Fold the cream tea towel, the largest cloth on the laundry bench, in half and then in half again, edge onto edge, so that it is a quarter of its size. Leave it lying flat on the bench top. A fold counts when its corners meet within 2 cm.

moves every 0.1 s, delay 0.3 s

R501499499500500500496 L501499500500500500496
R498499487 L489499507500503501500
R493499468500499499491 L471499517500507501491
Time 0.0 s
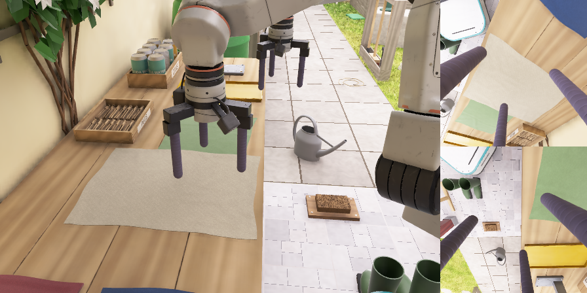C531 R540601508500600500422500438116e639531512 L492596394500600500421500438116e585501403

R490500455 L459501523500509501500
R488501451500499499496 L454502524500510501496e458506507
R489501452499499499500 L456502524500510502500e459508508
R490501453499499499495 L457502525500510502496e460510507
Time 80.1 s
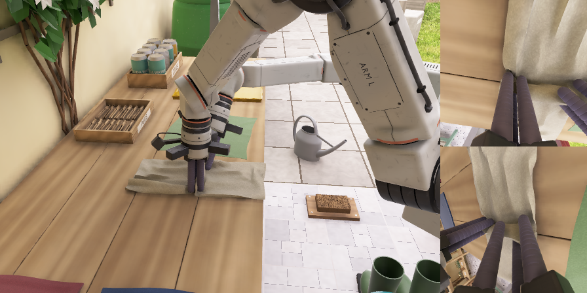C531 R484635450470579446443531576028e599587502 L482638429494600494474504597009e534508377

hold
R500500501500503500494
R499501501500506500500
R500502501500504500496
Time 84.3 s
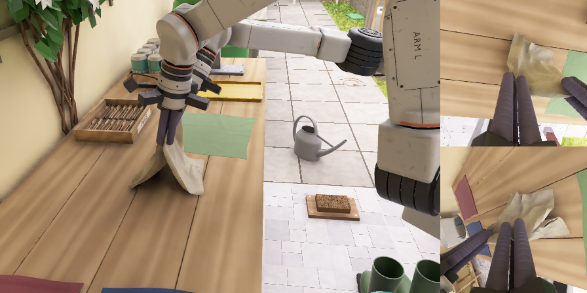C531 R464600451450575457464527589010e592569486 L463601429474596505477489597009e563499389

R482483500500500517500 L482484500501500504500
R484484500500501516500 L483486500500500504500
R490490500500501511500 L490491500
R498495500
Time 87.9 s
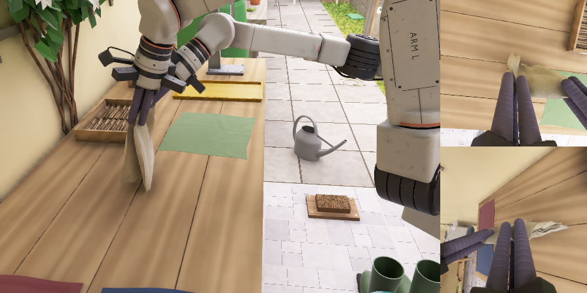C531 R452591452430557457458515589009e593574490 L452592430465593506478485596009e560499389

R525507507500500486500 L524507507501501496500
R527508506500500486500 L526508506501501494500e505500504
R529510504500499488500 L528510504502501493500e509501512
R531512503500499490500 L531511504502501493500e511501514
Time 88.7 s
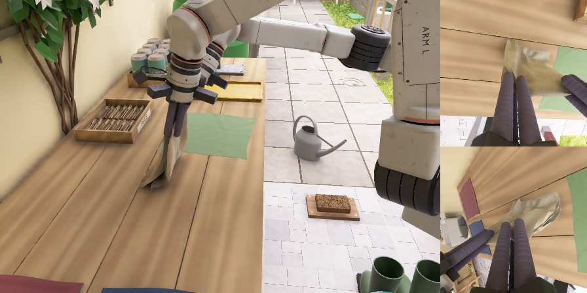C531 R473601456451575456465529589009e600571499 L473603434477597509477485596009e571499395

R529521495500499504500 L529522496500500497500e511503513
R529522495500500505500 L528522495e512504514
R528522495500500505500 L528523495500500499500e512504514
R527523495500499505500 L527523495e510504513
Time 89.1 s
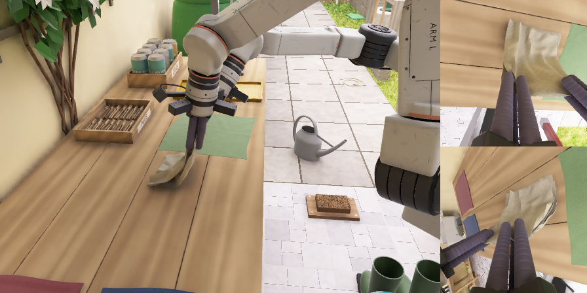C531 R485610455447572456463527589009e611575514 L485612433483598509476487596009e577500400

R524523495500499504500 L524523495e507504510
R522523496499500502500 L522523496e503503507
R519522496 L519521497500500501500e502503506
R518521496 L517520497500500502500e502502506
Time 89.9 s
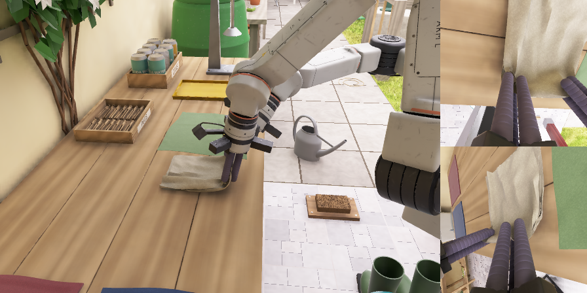C531 R504631451441568456461524589009e627586527 L503633430481598509476486596009e584502406

L501499499
L501499499
R501499500
hold
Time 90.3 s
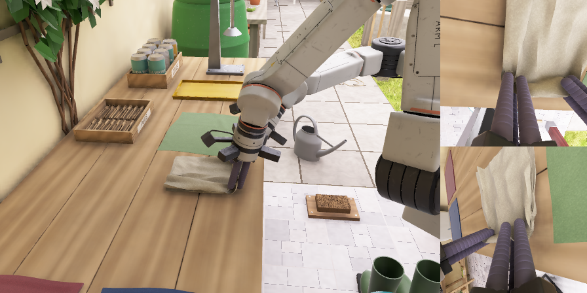C531 R506634451441568456461524589009e628587528 L505635429479597509477486596009e584502406

L501499500
L500500501
hold
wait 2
R501499499500500501511 L501498499500500501511
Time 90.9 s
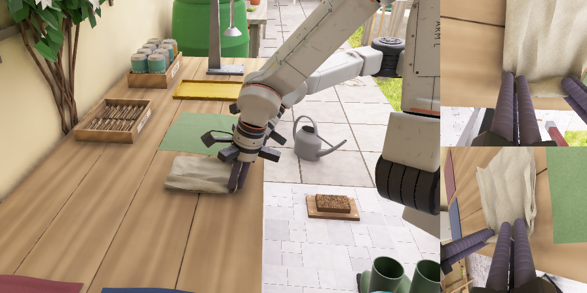C531 R506634451441568456461524589009e628587528 L505636429479597509477486596009e584502406

hold
hold
R501499500
R503498501500500499515 L503499500500500497515
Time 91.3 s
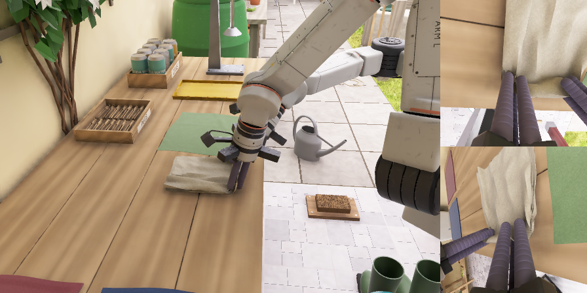C531 R506634451441567456461524589014e628587528 L505635429479597509477486596012e585502406

R510494503500499496500 L509497499499500491500e488498496
R516490505500498494507 L515494498498500486507e483497491
R519488504500498494500 L518491497498500484500e485497491
R518485502500498495500 L517486496499500486500e493499497
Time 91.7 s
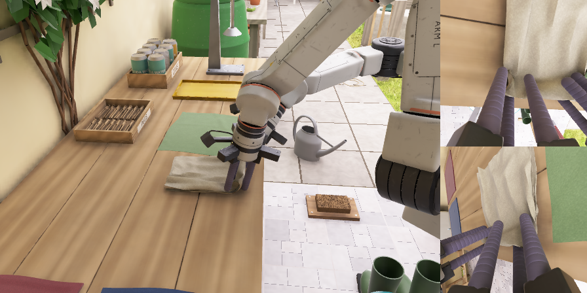C531 R507633451443569455461525589035e629586529 L507635429485598508477488597035e583501405

R510477502500498495500 L509478496499501490500e505502506
R500472505500499495500 L498473496499501494500e508503510
R489474510501499496500 L485472495500500497500e500502505
R478480514502499496500 L474475494e490500500
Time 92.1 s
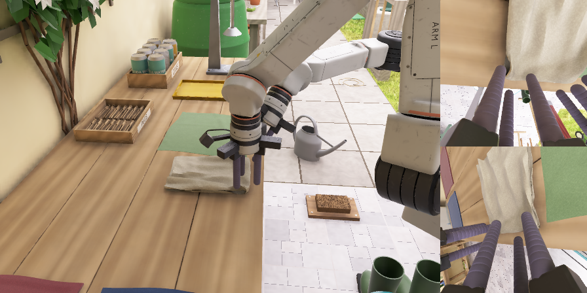C531 R514626453450573454461528588041e632580530 L513629428505600506476495597041e581501403

R467488513502500497500 L463483496501500503500e480500501
R460493512502500499500 L456490499502499506500e476501504
R457496511502501500500 L453494501502499508500e474503505
R457498510502501501500 L452496502502500510500e475505506
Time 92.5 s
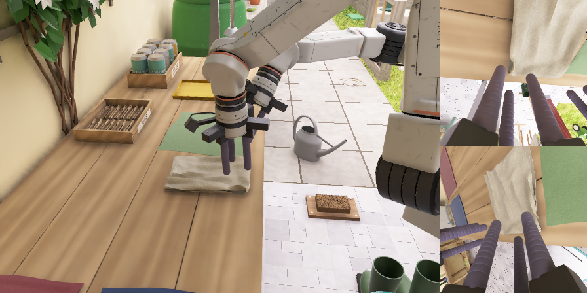C531 R504617459455577455462529588041e624575524 L502619426505600507476494597041e579501403

R458498510503501501500 L453497503502500511500
R462498509503502502500 L458497503502499511500
R477499505 L475498502
L494498501501500503500
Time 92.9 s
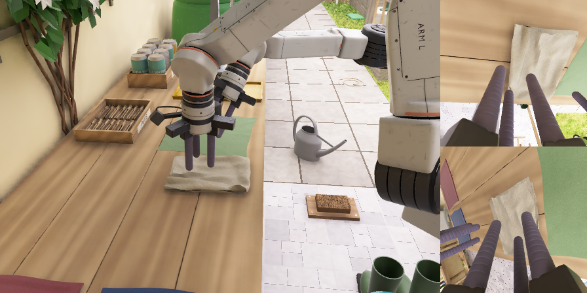C531 R485616464455578457462527589041e609574512 L480617427493599510476488596041e568502405

hold
hold
R501499500 L501499500
hold
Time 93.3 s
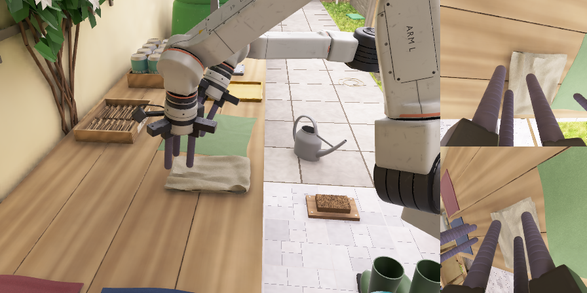C531 R478616465453578459463525589041e605575508 L473617428487598512476485596041e565502405

L500500499
hold
L501499500
hold
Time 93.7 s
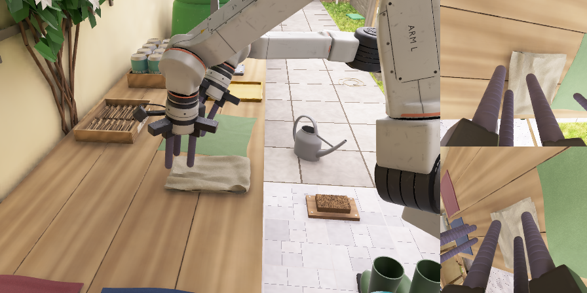C531 R478616465453578459463525590041e605575507 L473617427487598512476485596041e565503405

hold
hold
R489507491502497503496 L494508486494500495500
R477516482505495507492 L487519474489500490500e463518521
R470523477507494508500 L485529475489499490500
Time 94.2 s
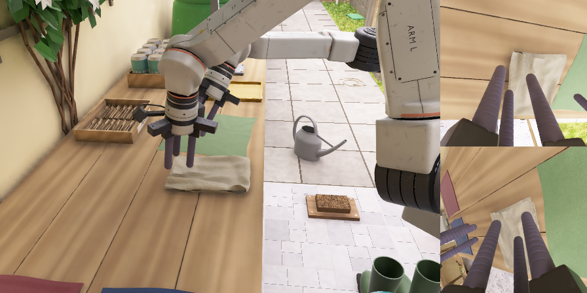C531 R478616465453578459463525590041e605575508 L473617428487598512476485596041e565503405

R470523478507494509493 L489531482491499493500
R474518479506495509500 L497528490495500496500
R480514483505496508500 L501525498
R489507490504498505500 L503517504e489510510
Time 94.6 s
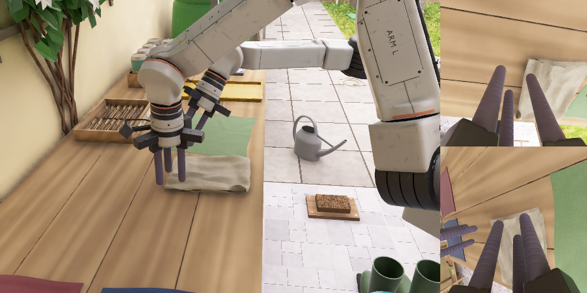C531 R468624458449577461454514588030e596581497 L467627419499600498475502597041e549510412

R497502497 L503508507
L503502509
L502500510
L501499509
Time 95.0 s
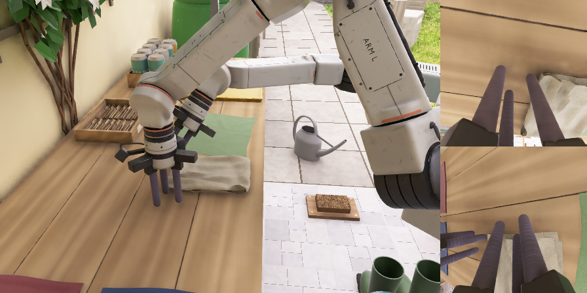C531 R460630451445575463449504586029e592584490 L467637418502600495475505597041e545514415

L502499508
R502499499 L502501506
L502502503
hold
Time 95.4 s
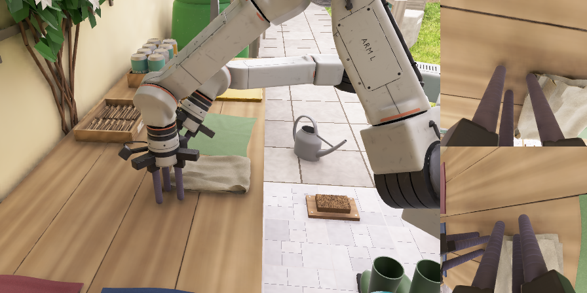C531 R459630452445575464449504586029e592584490 L467638422501600495475505597041e545514417

hold
hold
R502505502
R503510504
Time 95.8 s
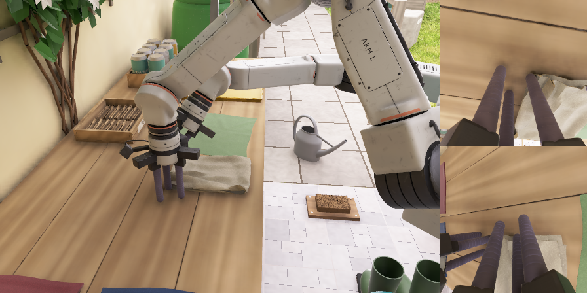C531 R460630452445575464449504586029e592584490 L467638423501600495475505597040e545515417

R503509504 L502502501
R503506502
hold
R502500500
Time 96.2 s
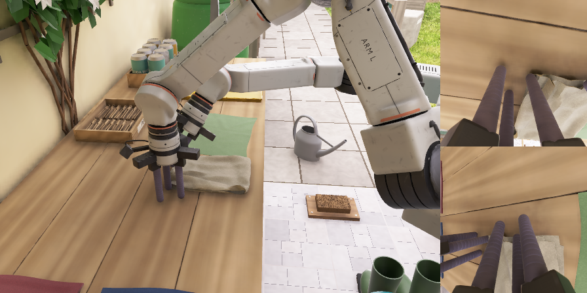C531 R460633453445575464449504586029e593586491 L467638423501600495475505597040e545515417

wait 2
R502500502 L501502498
R502501504 L501502496
R502501505 L500502495
R502501504 L500502494
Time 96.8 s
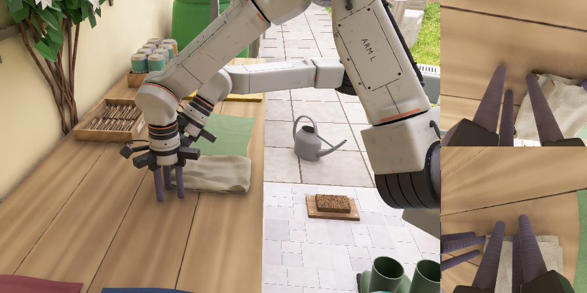C531 R460634453444575464449504586029e593586492 L467638423501600495475505597040e545515417

R502501503 L500502493
R501501502 L500502493
hold
hold
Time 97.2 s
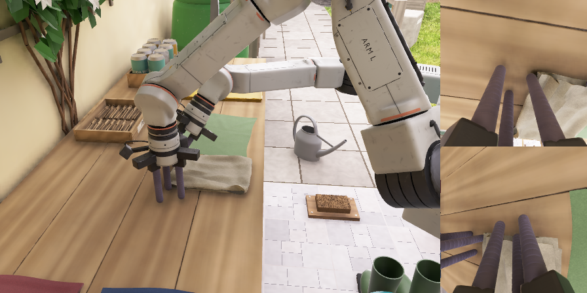C531 R461634455444575463449504586028e594587493 L467638423501600496475504597042e544514416

hold
hold
R501500500 L501498498
L501494499
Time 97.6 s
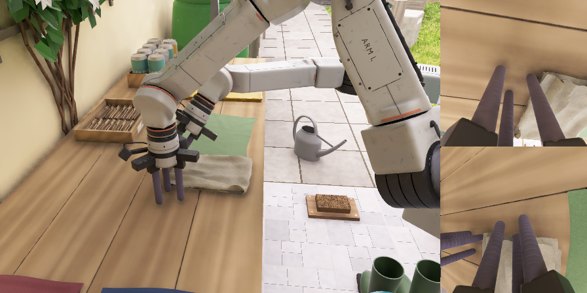C531 R461634456445575463449504586029e594587493 L467638422501600496475504597041e544514415

L501494503
L502496507
R501500499 L503498510
L503499510e500506510
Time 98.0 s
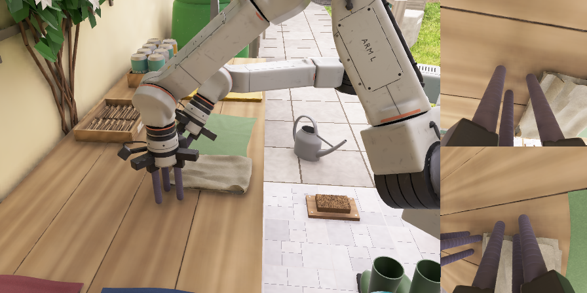C531 R461634456445575463449504586029e594586493 L467637422501600495475505597041e545514415

L502499509e500506509
R502500500 L502499508
L502502504500500500500
L501505501
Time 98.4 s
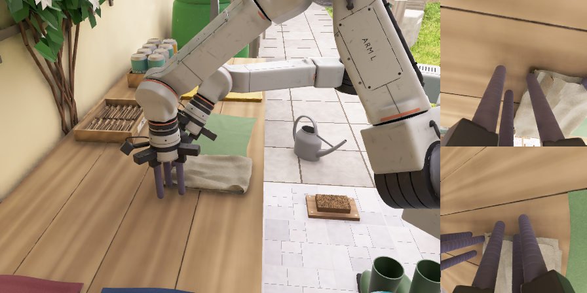C531 R461634456445575463449504586029e594586493 L468636426501600495475505597041e547515418

hold
L501502499
hold
hold
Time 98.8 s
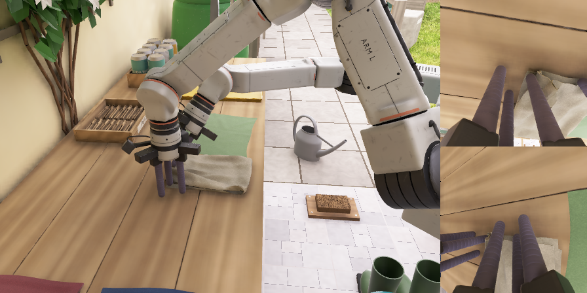C531 R461634456444575464449504586029e594587493 L468637427501600495475505597040e546515419

L501502497
L501503495
L500503492
L501502491
R501501501 L501502490
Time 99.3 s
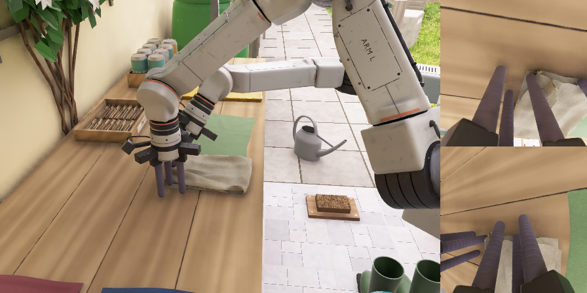C531 R461634456444575463449504586029e594587493 L468637427501600496475504597041e546515418

L501502490
L501502490
L501502491
hold
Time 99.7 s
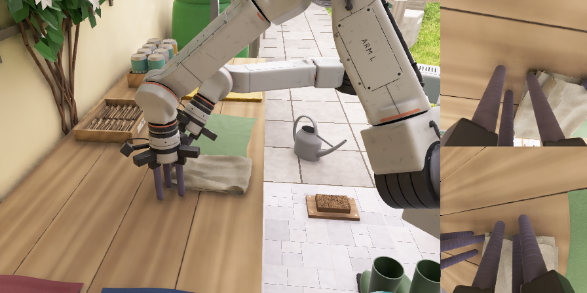C531 R461634456445575463449504586028e594587493 L467637424501600496475504597041e545514416

L500501497
hold
hold
L501497499
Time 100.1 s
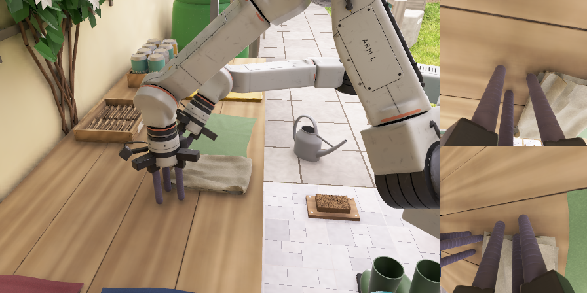C531 R461634456444575463449505586028e594587493 L467638422501600496475504597041e545514416

L501494501
L501494506
L502497511
L503499513
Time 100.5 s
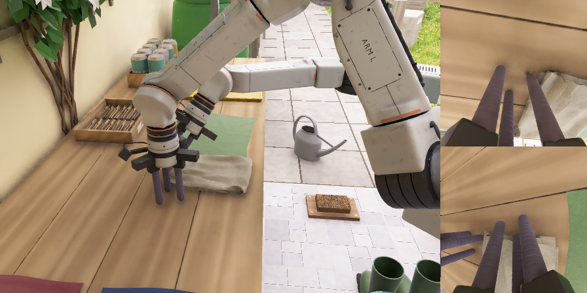C531 R461634456445575463449504586029e594587493 L467637421502600495475505597041e545514416

L503500511
L502502506e498505508
L501505501
hold
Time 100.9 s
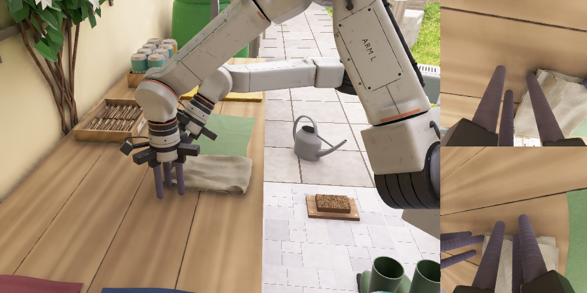C531 R461634456445575463449505586028e594587493 L468636426502600495475505597041e546515418

R501500499
R500500496 L502503496
R499500492 L503503492
R499500489 L503502489
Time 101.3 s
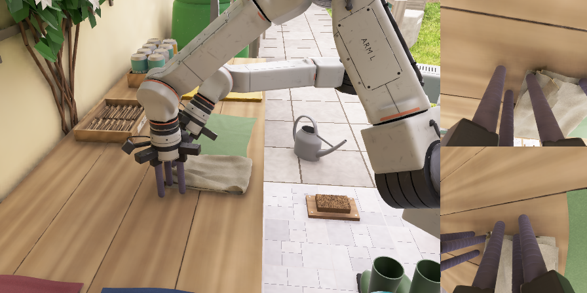C531 R461634456444575463449504586028e594587493 L468637427501600495475505597040e546515419

R499500489 L504502489
R499500495
R501500501
R502500505
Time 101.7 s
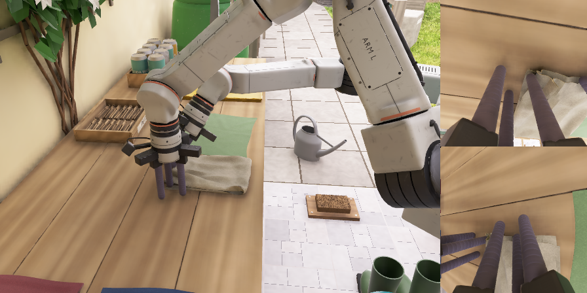C531 R460634453445575464449504586029e593586491 L468637424501600496475504597041e546514417

R501500508
R501500509
R502500509
R502500508
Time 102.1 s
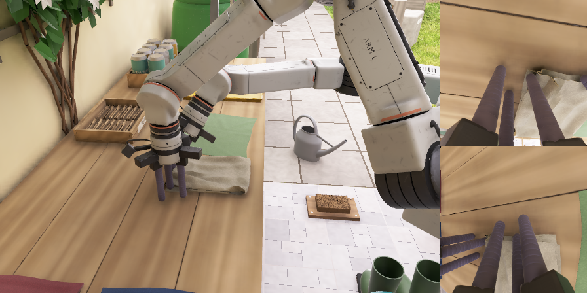C531 R460634453445575463449504586029e593587491 L468637424501600496475504597041e546514417

R502500507
R501500505
hold
hold
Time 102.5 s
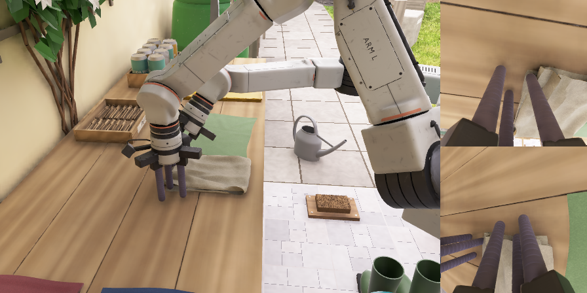C531 R460634456444575463449504586029e593587492 L468637424501600496475504597041e546514417

hold
L501494498
L500486497499500500540
R502500500 L501480494
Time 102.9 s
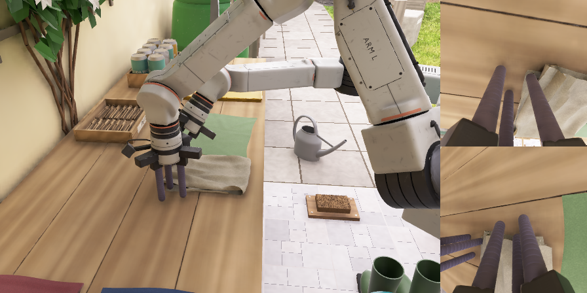C531 R460634457445575463449505586029e593587492 L468637424501600496475504597041e546514417

L503481491500500500540e506496497
L503489496500500500534
L502499503
L502505508
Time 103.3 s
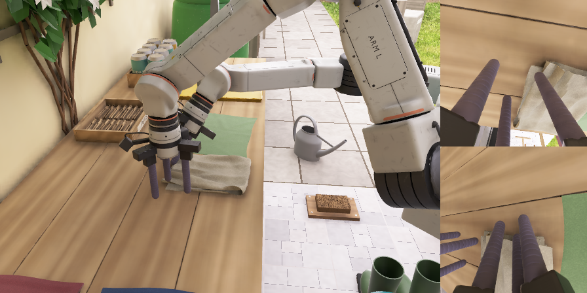C531 R460634457445575463449504586029e593587492 L468630421501600495475505597084e550511415

L502509510
L502510510
L502509510
L502507509
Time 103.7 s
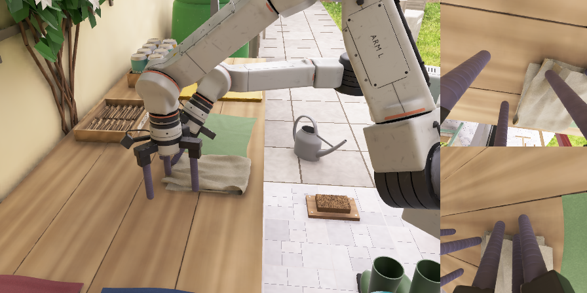C531 R460634458445575463449504586029e593587492 L469632424501600495475505597102e549513417

L502506508500500500500
hold
L501500501
hold
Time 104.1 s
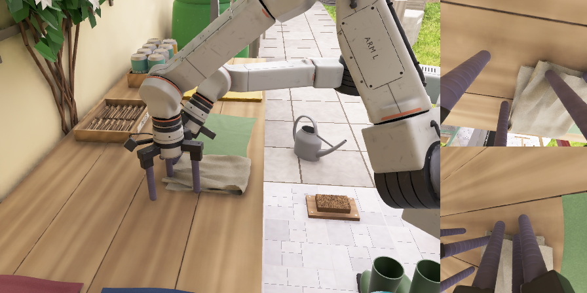C531 R460634457445575463449504586029e593587492 L469636428501600495475505597102e548515419

hold
L501500497
L501500493
L501500490
